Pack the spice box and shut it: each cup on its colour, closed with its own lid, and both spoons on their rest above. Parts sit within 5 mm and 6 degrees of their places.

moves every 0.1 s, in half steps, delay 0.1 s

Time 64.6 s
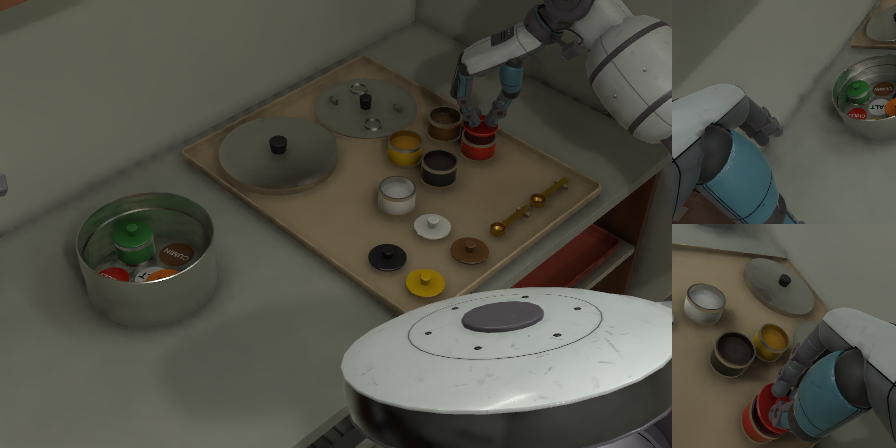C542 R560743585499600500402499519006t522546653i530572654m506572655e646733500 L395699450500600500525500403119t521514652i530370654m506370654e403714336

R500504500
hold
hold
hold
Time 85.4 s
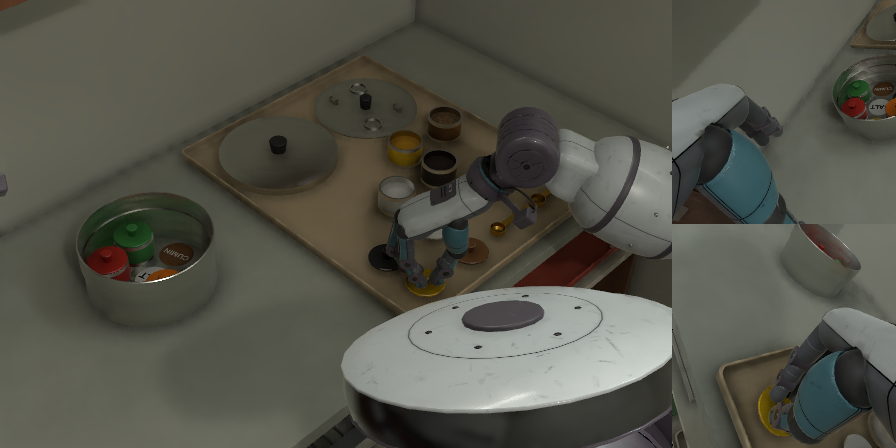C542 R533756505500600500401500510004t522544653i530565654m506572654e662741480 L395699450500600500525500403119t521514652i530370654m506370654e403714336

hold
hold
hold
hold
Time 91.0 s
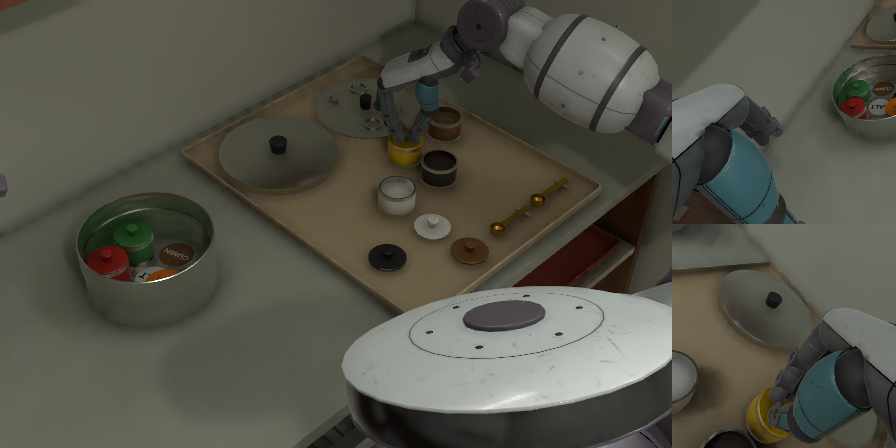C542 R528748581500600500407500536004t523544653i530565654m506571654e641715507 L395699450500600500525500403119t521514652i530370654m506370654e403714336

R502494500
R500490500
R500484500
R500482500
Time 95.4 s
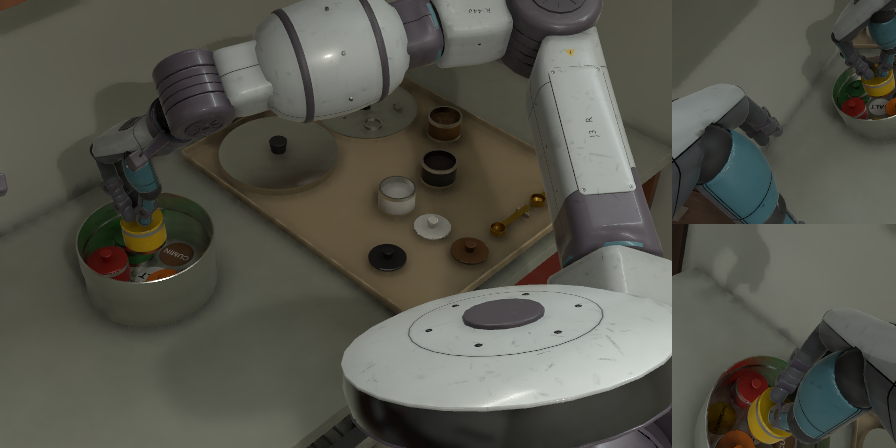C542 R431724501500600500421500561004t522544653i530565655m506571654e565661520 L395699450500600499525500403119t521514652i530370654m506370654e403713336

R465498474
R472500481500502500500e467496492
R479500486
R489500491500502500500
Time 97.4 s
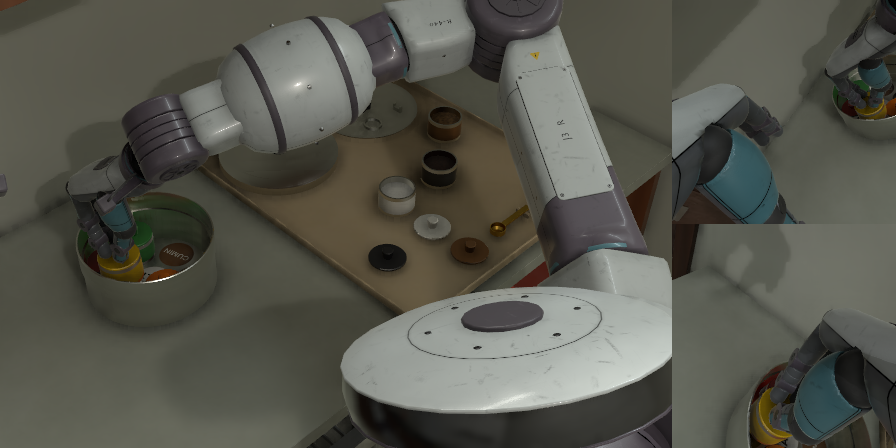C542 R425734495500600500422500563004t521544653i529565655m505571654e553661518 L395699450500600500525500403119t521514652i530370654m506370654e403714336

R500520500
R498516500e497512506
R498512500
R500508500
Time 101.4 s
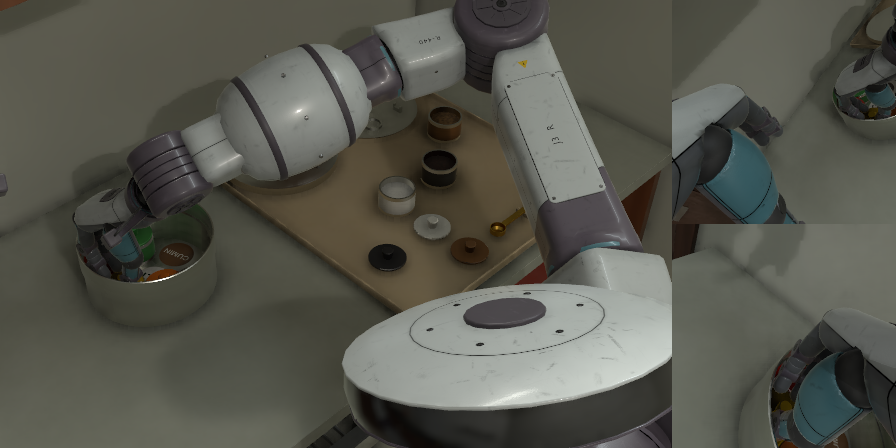C542 R424747495500600500422500563020t521538653i530579654m505578654e551666519 L395699450500600500525500403119t521514652i530370654m506370654e403713336

R498488500
R500484500
R502482500
R502484500
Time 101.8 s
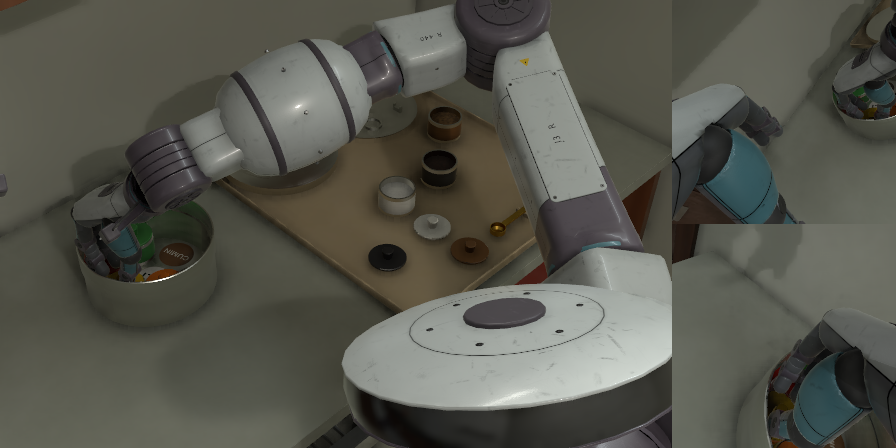C542 R424745495500600500422500563020t521538653i530579654m505578654e551665519 L395699450500600500525500403119t521514652i530370654m506370654e403713336

R500492500
hold
hold
hold
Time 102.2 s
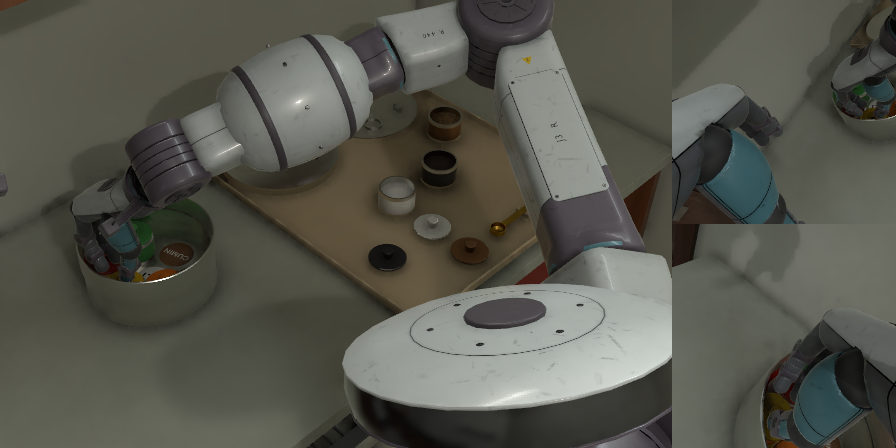C542 R424742495500600500422500563020t521538653i530579654m505578654e552664519 L395699450500600500525500403119t521514652i530370654m506370654e403713336

R500492500t500497500i500503500m500503500
R502482500e504500500
R500470498
R502460500
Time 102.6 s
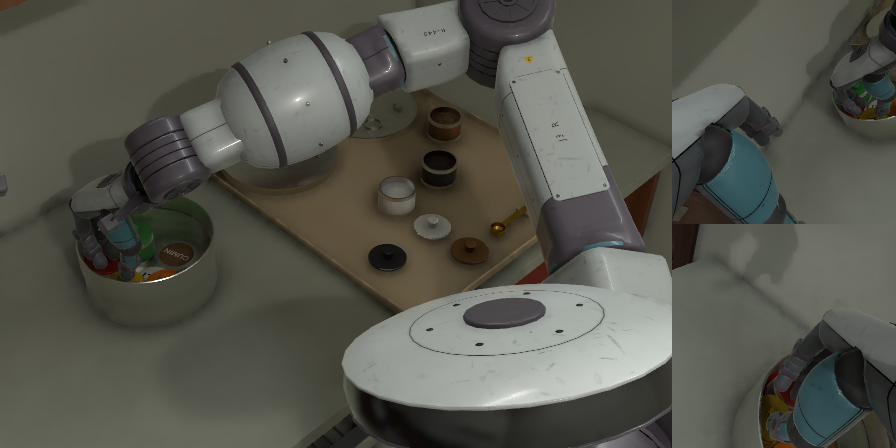C542 R425740495500600500422500563025t521535653i530581654m505580654e552664519 L395699450500600500525500403119t521514652i530370654m506370654e403713336

R508448503
R521442506
R549456512500496500500
R577476517500494500500e585516516
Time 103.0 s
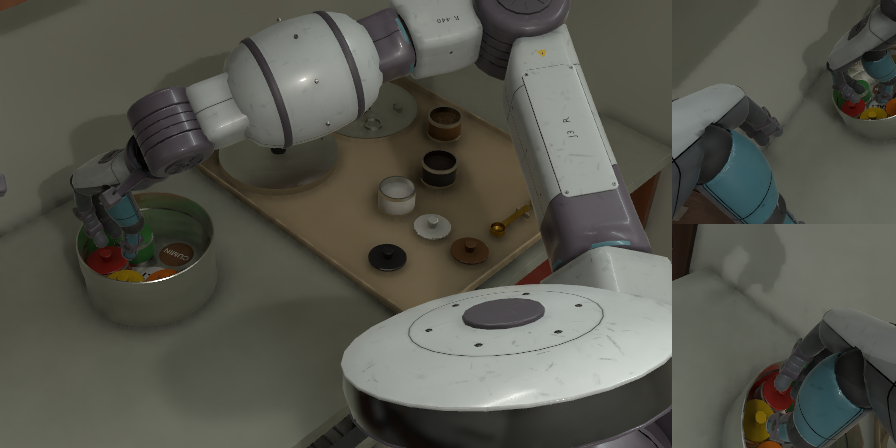C542 R427730495500600500422500563026t521535653i530582654m505581654e556661518 L395699450500600500525500403119t521514652i530370654m506370654e403713336

R596498521500494500500
R600508525500494500500
R600512527500492498500
R600514527498492498500
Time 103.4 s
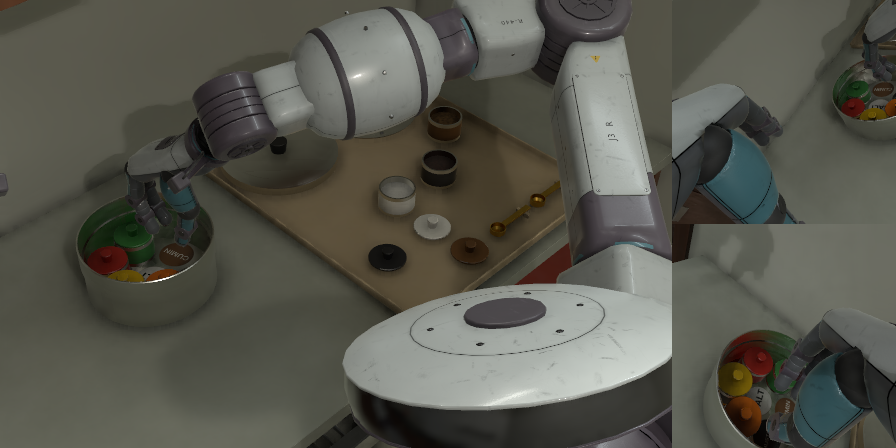C542 R443729499499600500420499560026t521535653i530582654m505581654e575665522 L395699451500600500525500403119t521514652i530370654m506370654e403713336

R600512525498492498500e612562503
R600512525498494498500
R600512525500494498500
R600510527500494498500
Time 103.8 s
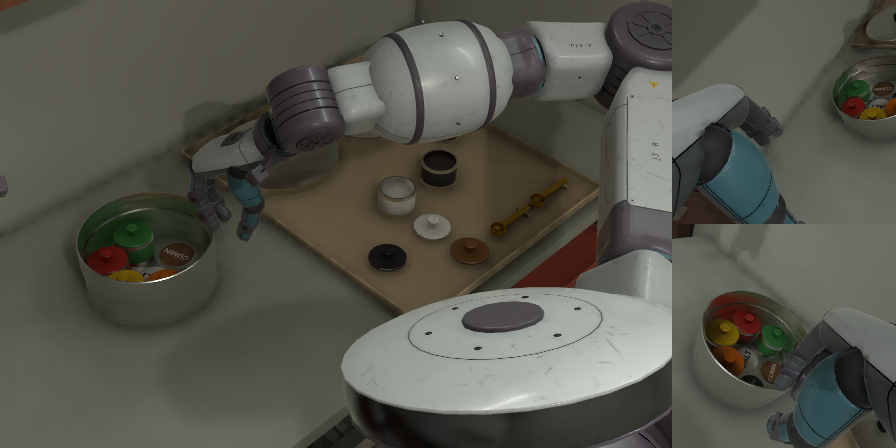C542 R464732505499600500417500555026t521535653i530582654m505581654e598677522 L395699450500600500525500403119t521514652i530370654m506370654e403714336

R600510527500492498500
R600510527498492498500
R598512527498494498500
R598512525498494500500
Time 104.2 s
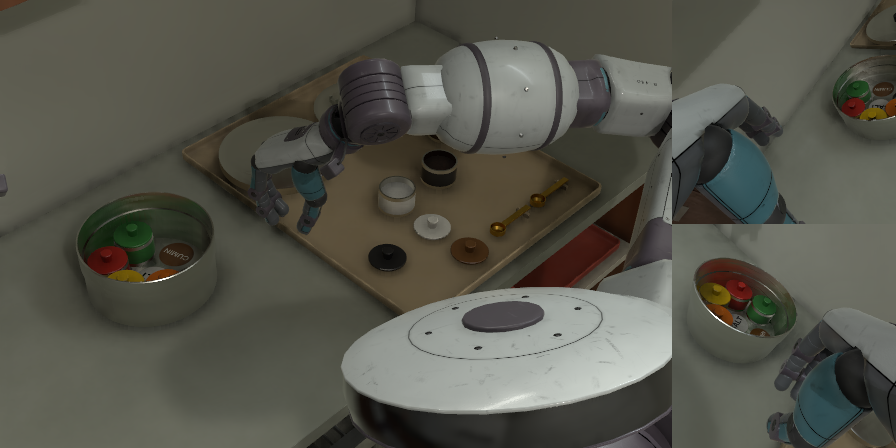C542 R486734511500600500414500550026t521535653i530582654m505581654e620693518 L395699450500600500525500403119t521514652i530370654m506370654e403714336

R594512523500494498500e583586457
R588510520500494498500
R580510519500494498500
R572512518500494498500
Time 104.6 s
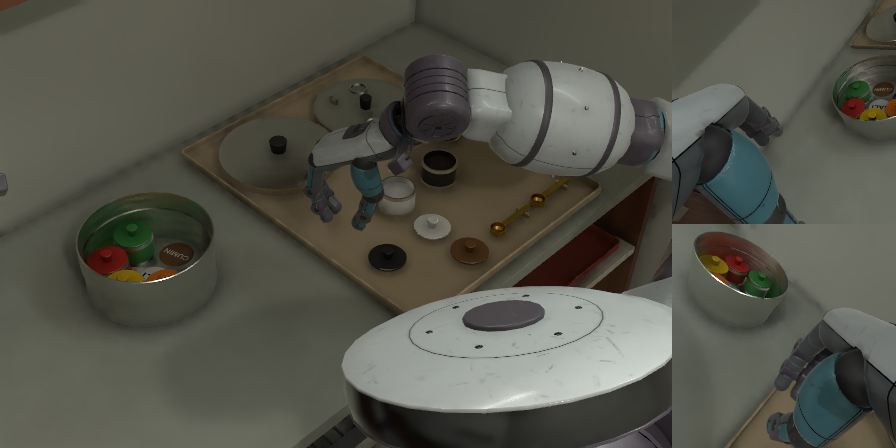C542 R505736515499600500412499547026t521535653i530582654m505581654e638711509 L395699450500600500525500403119t521514652i530370654m506370654e403714336

R564520517500496498500
R555530514498496498500
R539540510
R523546507
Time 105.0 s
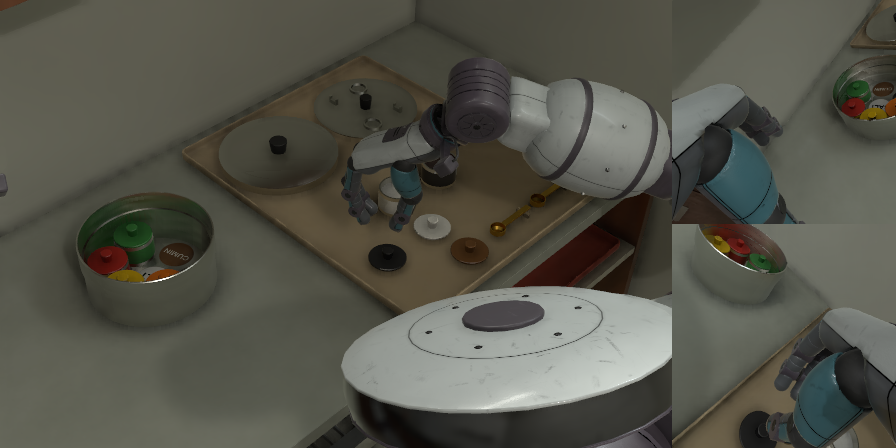C542 R517741518500600500410500544026t521535653i530582654m505581654e648725500 L395699450500600500525500403119t521514652i530370654m506370654e403714336

R510546503
R502542500
R500538498
R500534498
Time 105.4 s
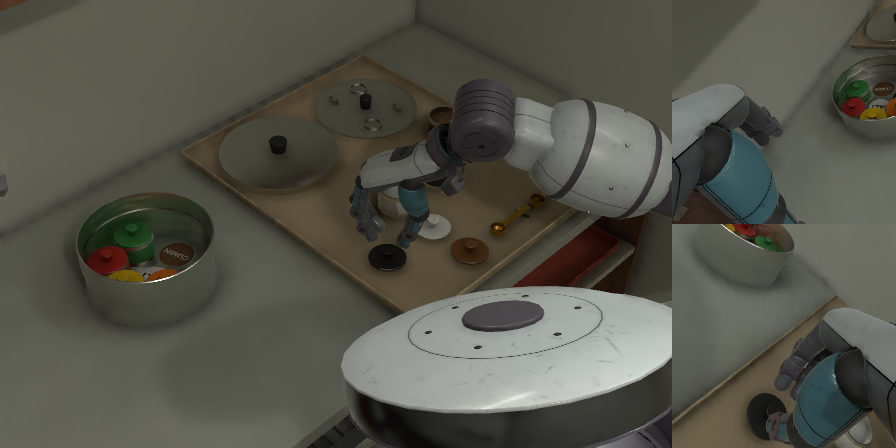C542 R519749519500600500410500544026t521535653i530582654m505581654e651729496 L395699450500600500525500403119t521514652i530370654m506370654e403714336

R500530498
R500524500
R500518500
R500512500e507496495
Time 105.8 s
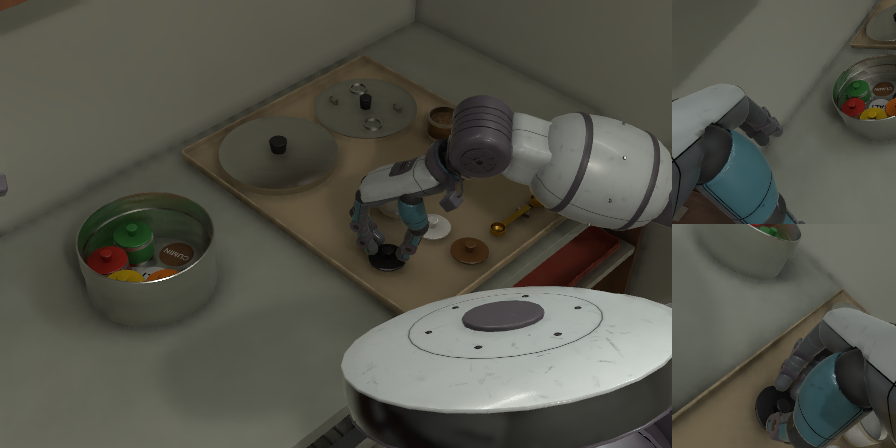C542 R519755519500600499410501544026t521535653i530582654m505581654e653731494 L395699450500600500525500403119t521514652i530370654m506370654e403714336

hold
hold
hold
hold
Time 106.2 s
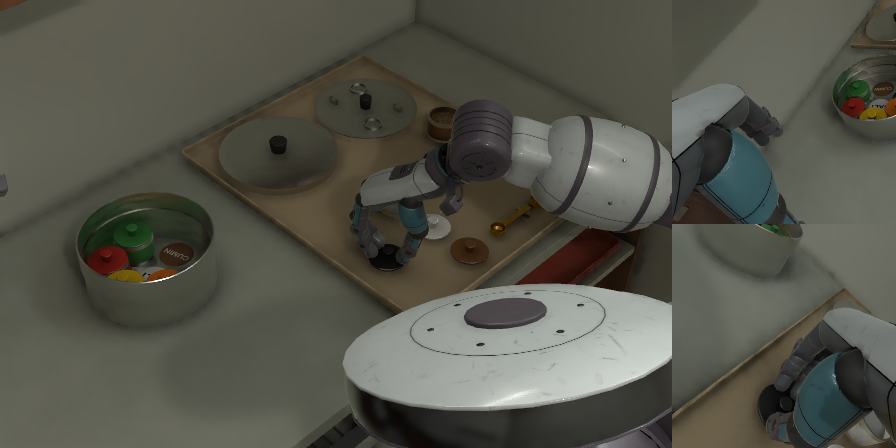C542 R519756519500600500410500544026t521535653i530582654m505581654e653730494 L395699450500600500525500403119t521514652i530370654m506370654e403713336

hold
Rt500503500i500497500m500497500
Rt500505500i500496500m500495500
Ri500496500
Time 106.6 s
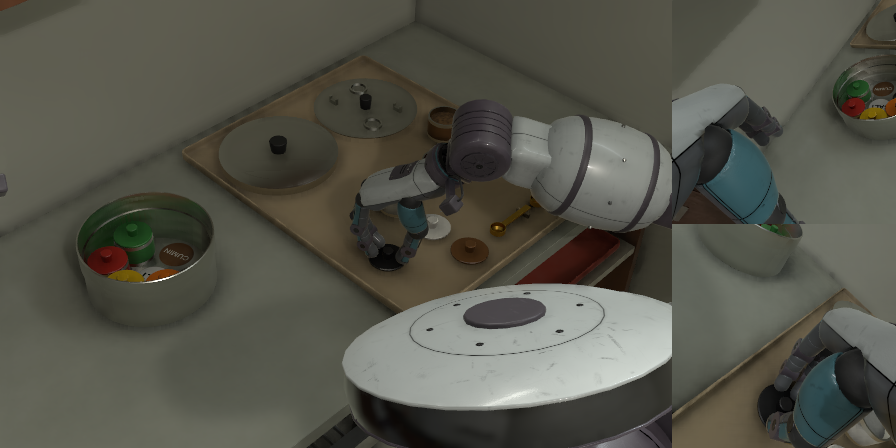C542 R519756519500600500410500544023t521536653i530580654m505579654e653730494 L395699450500600500525500403119t521514652i530370654m506370654e403713336

Rt500504500i500496500m500495500
Rt500503500i500496500m500495500
Rt500503500i500496500m500495500
Rt500503500i500495500m500495500
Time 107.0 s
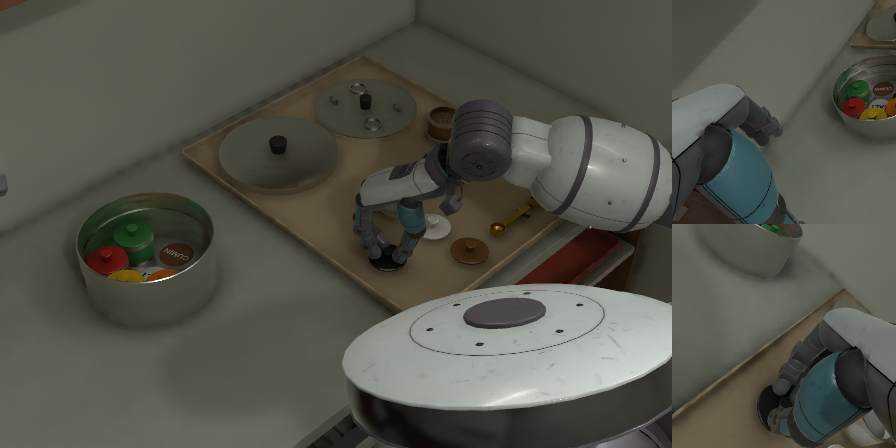C542 R519756519500600500410500544013t521541653i530575654m505573654e653730494 L395699450500600500525500403119t521514652i530370654m506370654e403713336

Rt500504500i500495500m500495500
Rt500499500i500495500m501500500
Ri500495500
Rt500502499i500499499m500498499
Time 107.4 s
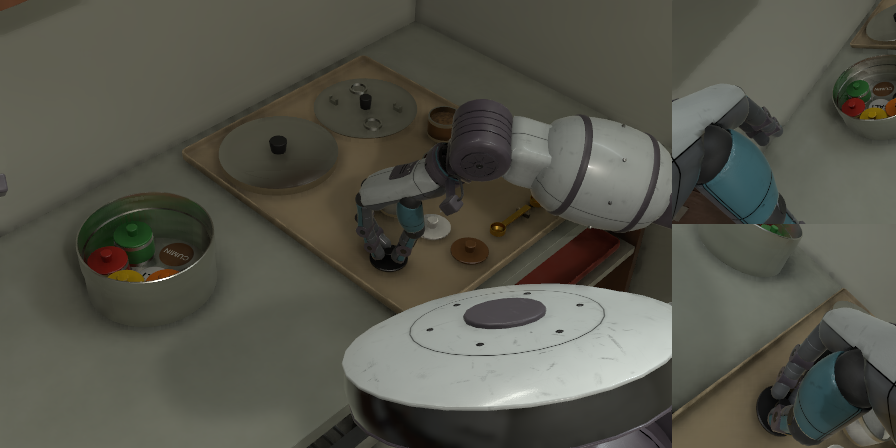C542 R519756519500600500410500544009t522541653i530570655m506571655e653730494 L395699450500600500525500403119t521514652i530370654m506370654e403713336

Rt500508498i500498499m500496499
Rt501511497i500497498
Rm500496499
Rt500509498i500496498
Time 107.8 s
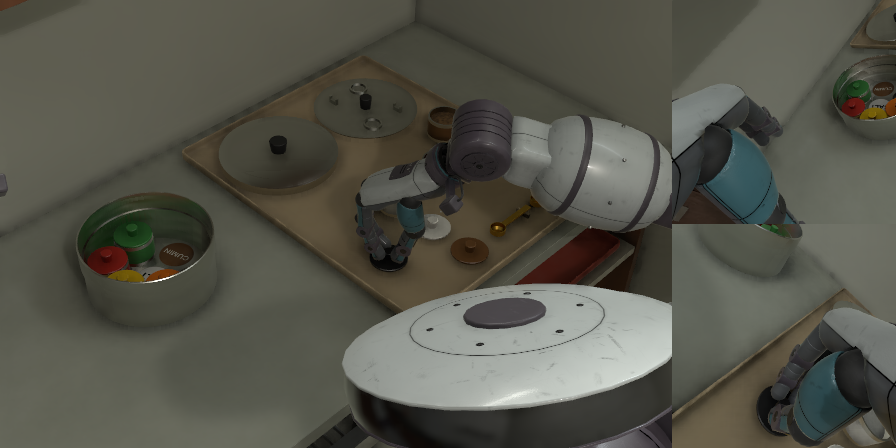C542 R519756519500600500410500544007t522543653i530569654m506570655e653730494 L395699450500600500525500403119t521514652i530370654m506370654e403713336

hold
Ri500496499m501496498
Rm501495498
R500494502
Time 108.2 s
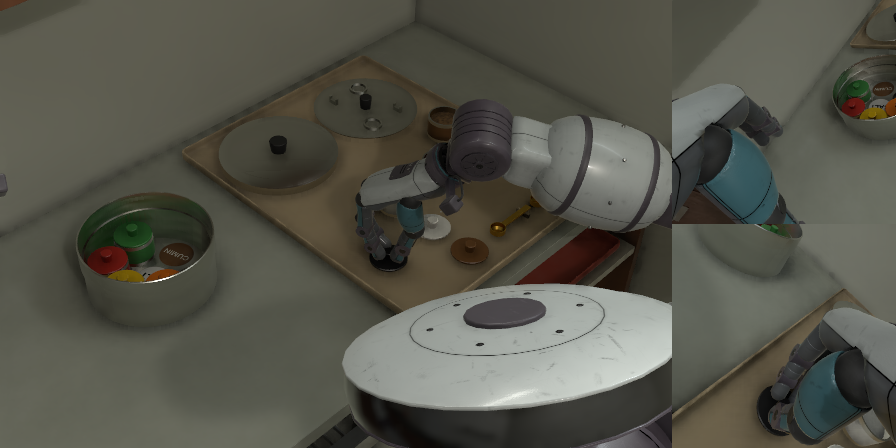C542 R519756519500600500410500544006t522544653i530569654m505570655e653730494 L395699450500600500525500403119t521514652i530370654m506370654e403713336

R498488502t500509498i500496499
R500476500t500509497
R500468500
R500456500t500510497i499495498
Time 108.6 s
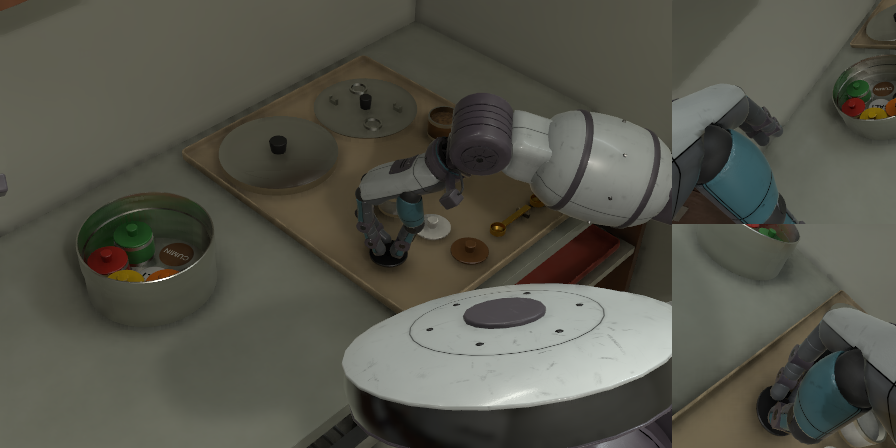C542 R519753519500600500410500544005t522544653i530569654m506570655e653730495 L395699450500600500525500403119t521514652i530370654m506370654e403713336

R502448504m500494497
R509452523500502500500
R519464546500506500500
R528480570500508500500
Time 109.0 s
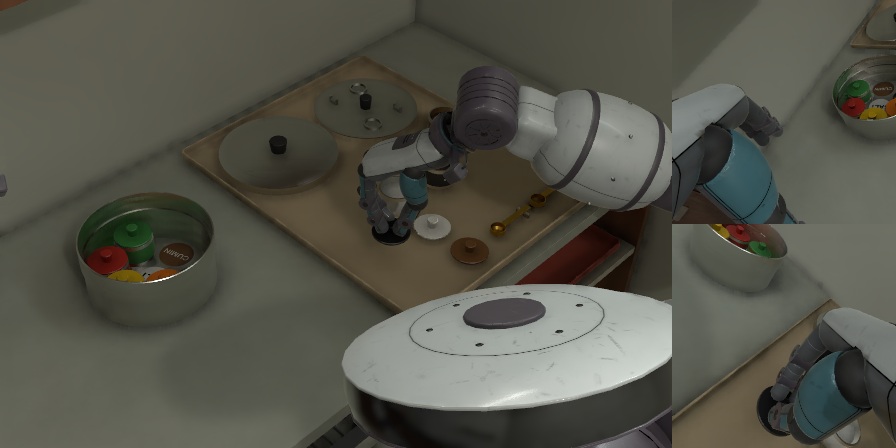C542 R520744522500600500410500544005t522544653i530568654m505570655e651728497 L395699450500600500525500403119t521514652i530370654m506370654e403713336

R535494580500508500500t499510497
R541500587500508500500t499511496e509506491
R540502589500510500500
R543502587502510498500
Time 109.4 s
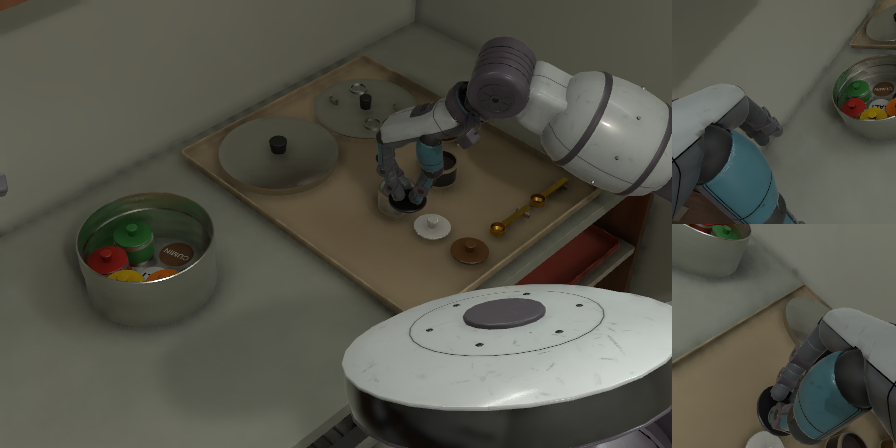C542 R528742538500600499413500549005t522544653i530568654m505570655e652730495 L395699450500600500525500403119t521514652i530370654m506370654e403713336

R543500585502510498500
R539502579502508500500
R534502574502508500500
R531502566502506500500e500492502
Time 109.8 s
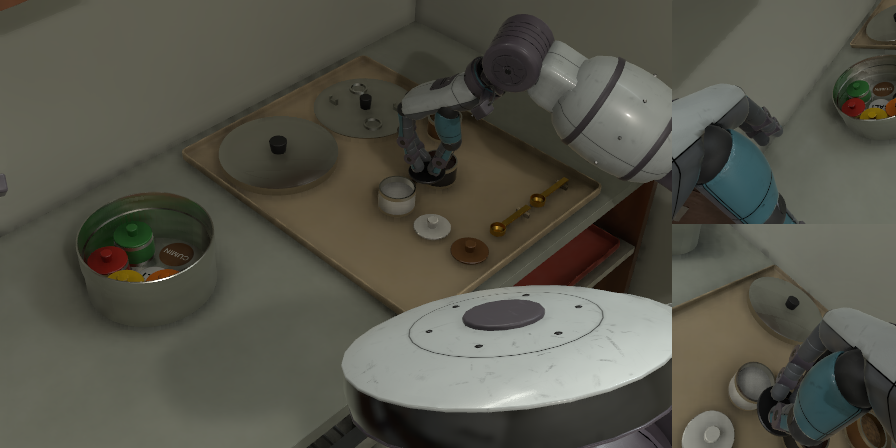C542 R536743555500600499416500555005t522544653i530568654m505570655e652731495 L395699450500600500525500403119t521514652i530370654m506370654e403714336

R526500557502506498500
R521500545500506498500
R516502536
R510508521502502500500
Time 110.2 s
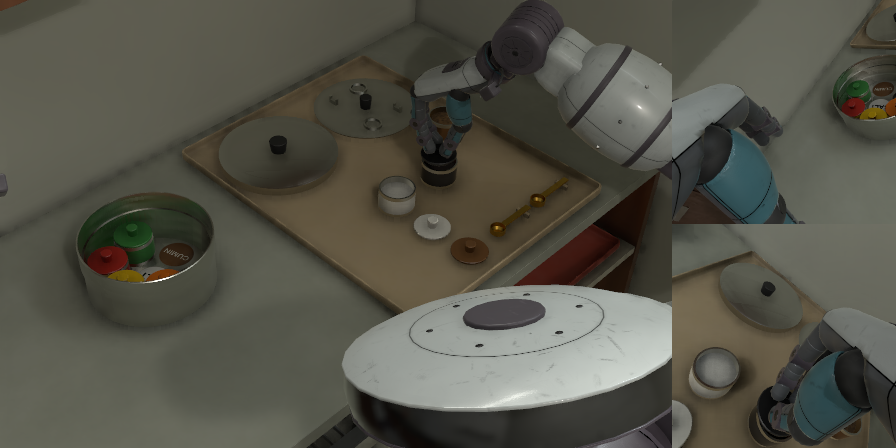C542 R541743566500600499419501558005t522544653i530568654m505570655e652729495 L395699450500600500525500403119t521514652i530370654m506370654e403714336

R505512509
hold
R500502500
hold
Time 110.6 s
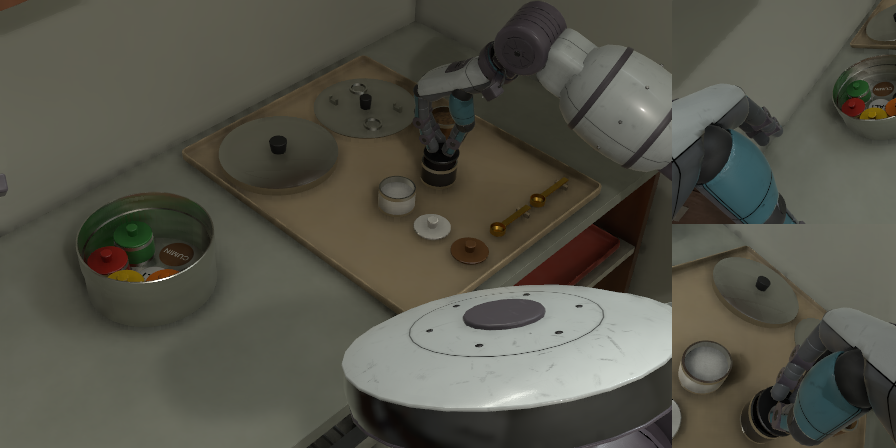C542 R542744568500600500419500558005t522544653i530568654m505570655e652730495 L395699450500600500525500403119t521514652i530370654m506370654e403714336

hold
R498504498
R496506496
R498508496t499510497m501493497
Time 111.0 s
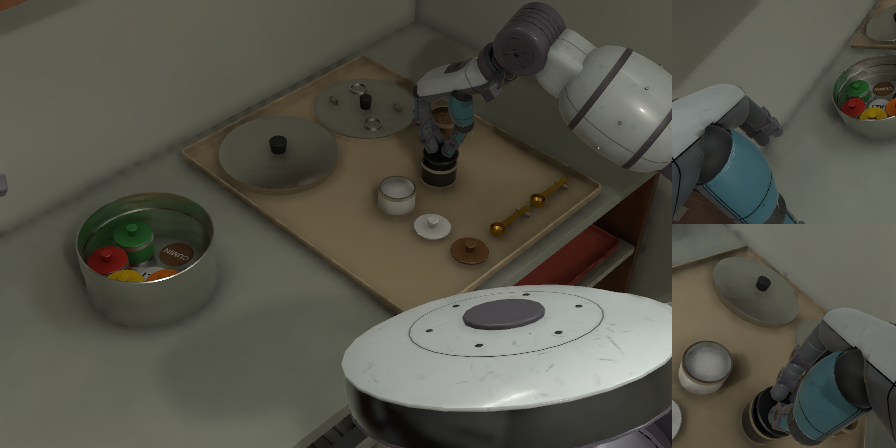C542 R541745568500600500419500559005t522544653i530568654m505570655e652730495 L395699450500600500525500403119t521514652i530370654m506370654e403714336

R498508498
R500510500
R500508500
R500508500
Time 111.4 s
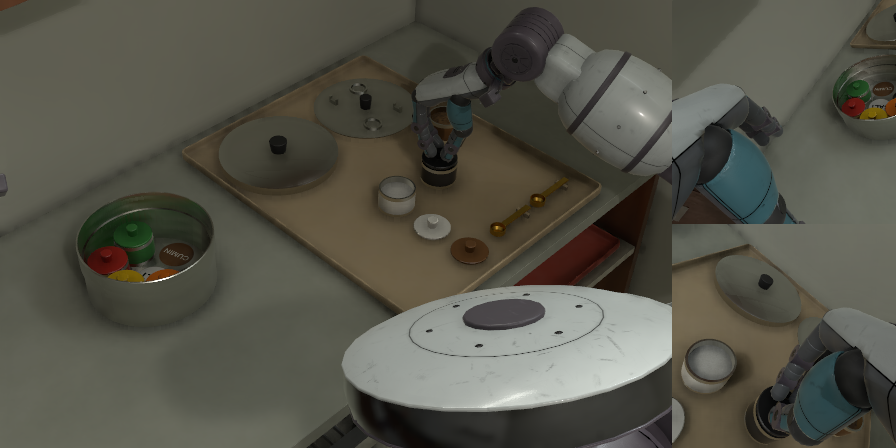C542 R541747567500600500419500559005t522544653i530568654m505569655e652731495 L395699450500600500525500403119t521514652i530370654m506370654e403714336

R500506500
R500508500
R500508500
R500510500
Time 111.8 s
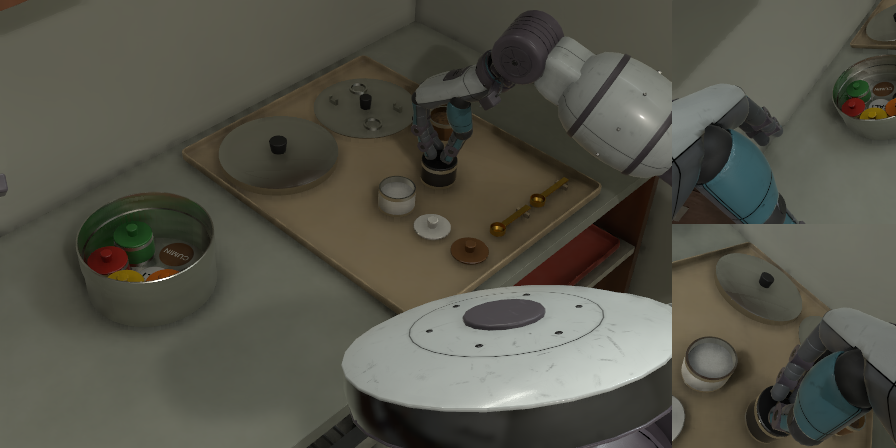C542 R541747567500600500419500559005t522544653i530568654m505569655e652731494 L395699450500600500525500403119t521514652i530370654m506370654e403713336

R500512500
R500514500
R500516500
hold
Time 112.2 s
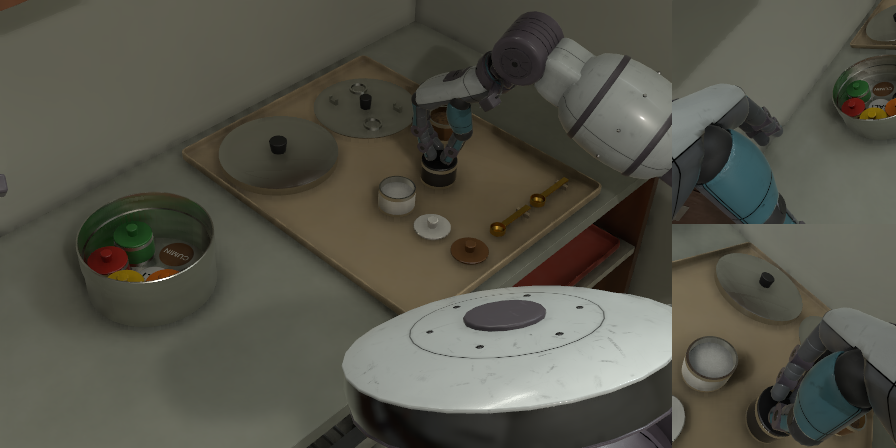C542 R541748567500600501419499559005t522543653i530568654m505569654e653731494 L395699450500600500525500403119t521514652i530370654m506370654e403714336

hold
hold
R500510500
R500506500
